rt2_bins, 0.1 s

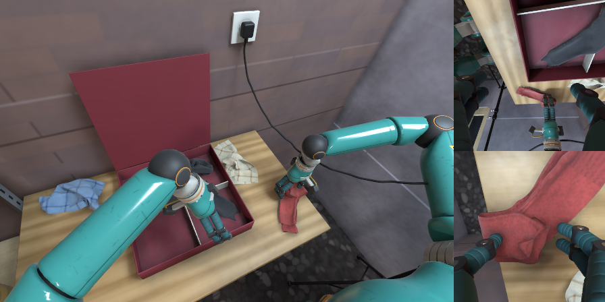R 482 -164 766, 0 0 -100, 1 100 0, 71, tips 0 -45 146, 12 44 147, -12 44 147. L 440 154 915, -8 -40 -91, 99 -17 -1, 109, tips 0 64 146, 12 -63 147, -12 -63 146. Base. Camera 224 278 1447, 56 -34 -75, -43 -90 8

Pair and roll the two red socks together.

0 128 126 128 128 128 128 118 128 130 128 128 125 128 128 125 128 128 128 128 128 128 128 32 128 128 128 128 128 128 128 128 128 128 128 128
